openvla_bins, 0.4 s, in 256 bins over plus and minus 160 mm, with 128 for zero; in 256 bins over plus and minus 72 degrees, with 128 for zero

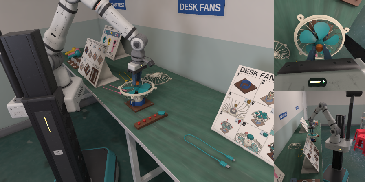R -2 -52 1086, -6 81 58, -63 42 -66, 25. Base. Camera 603, -11 -88 -46

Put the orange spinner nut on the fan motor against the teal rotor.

129 132 129 128 128 128 41 128 128 128
